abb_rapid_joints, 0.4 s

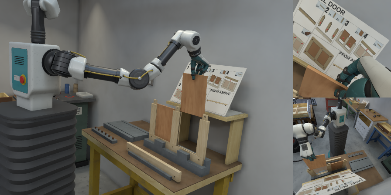R joints 71 45 66 35 -102 -2, 534 -574 492, 8 11 -99, 97 -25 5, 2, tips 15 37 125, 25 54 126, 7 54 125, -10 42 56, -22 42 51. Torso joints 460. Base. Camera -659 -1119 607, 80 57 -19, 59 -80 8
MoveAbsJ [71.0,44.7,66.0,34.9,-101.6,-2.5], vmax, fine, tool0;
g_MoveTo 1.9;
Set_thumb [15.2,37.0,124.6];
Set_index [24.7,54.0,125.8];
Set_middle [6.8,53.8,124.8];
Set_ring [-10.1,42.5,56.0];
Set_little [-21.9,41.6,51.2];
Set_torso [460.2];
Set_base [0.0,0.0,0.0];

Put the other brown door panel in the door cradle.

MoveAbsJ [72.4,43.9,63.9,33.4,-102.1,-2.4], vmax, fine, tool0;
g_MoveTo 0.0;
Set_thumb [15.4,46.4,122.0];
Set_index [23.3,49.6,124.2];
Set_middle [6.1,48.0,121.9];
Set_ring [-10.6,42.0,56.5];
Set_little [-21.2,40.8,51.8];
Set_base [-0.1,-0.1,0.0];
